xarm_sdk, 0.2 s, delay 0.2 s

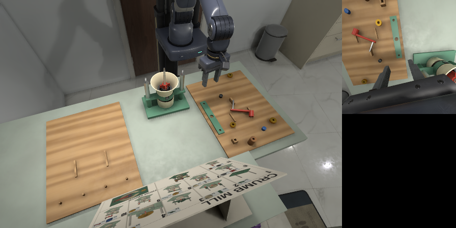R 575 -94 1020, 6 -1 -100, 13 -99 2, 49. Base. Camera 1036 -458 1582, -53 22 -82, 37 93 0
arm.set_servo_cartesian([575.5, -94.1, 1020.4, 179.1, -3.6, 7.3])
arm.set_gripper_position(382)
base.move(0.0, 0.0, 0.0)

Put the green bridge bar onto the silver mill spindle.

arm.set_servo_cartesian([619.2, -93.9, 950.9, 179.9, -1.4, 2.2])
base.move(0.1, 0.1, 0.0)
